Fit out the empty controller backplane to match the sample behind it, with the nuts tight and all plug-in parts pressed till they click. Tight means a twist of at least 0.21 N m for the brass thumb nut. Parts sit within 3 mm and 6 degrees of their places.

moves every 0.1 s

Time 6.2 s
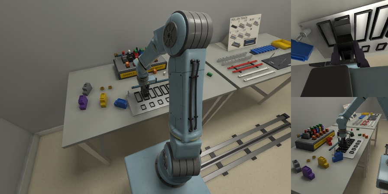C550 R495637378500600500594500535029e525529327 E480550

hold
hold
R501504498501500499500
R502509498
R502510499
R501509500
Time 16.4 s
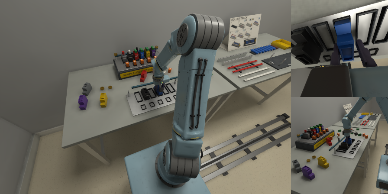C550 R519643386501600500594499535038e536532332 E480550

R497499499
R498494499
R499487500
R499475501500501500500
R496467505500503500500
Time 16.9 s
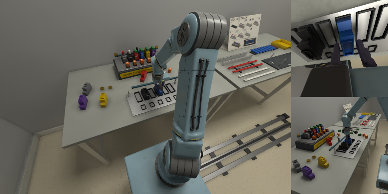C550 R518639386501600500594499535038e535530328 E480550

R486474518500509500500e496500500
R474487534500517500505
R468498544499522501500
R466502545500523501500
R465504547500524500500
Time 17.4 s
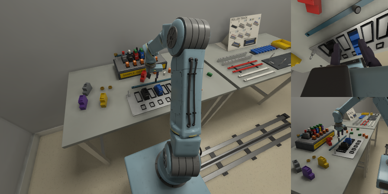C550 R507629401500600499600500508043e528536337 E480550

R466504545500523500500
R471503539501520500500
R477504531501516500500
R484507521500511501500
R492509511500506501500
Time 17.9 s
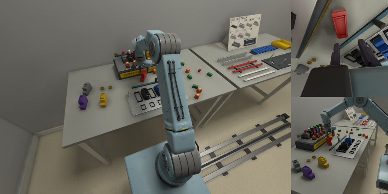C550 R491632421501600499596499472043e516551351 E480550

R498505504
hold
hold
hold
hold
R500503502
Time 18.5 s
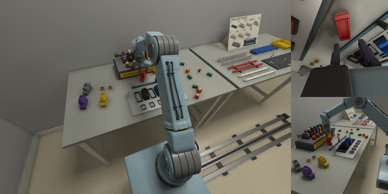C550 R490634423500600499595500469043e516552352 E480550

R501506505
R502512508501501500500
R502517509
R502519508
R502519506
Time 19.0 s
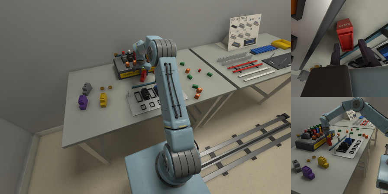C550 R491641427500600500595500468043e515557355 E480550

R503514503
R503510501
hold
hold
hold
R500500500500500500460
